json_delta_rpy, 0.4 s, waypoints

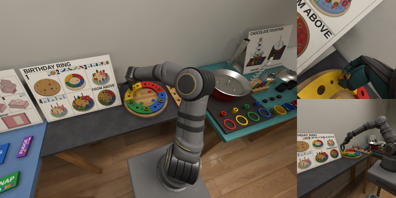R 566 68 62, 0 -2 -100, 100 -1 0, 16, tips 13 24 104, 17 52 105, 3 54 105. Base. Camera 12 134 617, 60 -20 -78, -32 -95 0

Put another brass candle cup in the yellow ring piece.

{"arm": {"position": {"x": 0.0, "y": 0.0, "z": -12.0}, "rotation": {"roll": 0.8, "pitch": 0.4, "yaw": 0.0}, "grip": 0.02, "thumb": {"thumb_x": 1.1, "thumb_y": 13.9, "thumb_z": -4.0}, "index": {"index_x": -0.2, "index_y": -8.7, "index_z": -2.7}, "middle": {"middle_x": 0.3, "middle_y": -4.0, "middle_z": -1.5}}, "base": {"forward": 0.0, "left": -0.5, "turn_left": 0.0}}
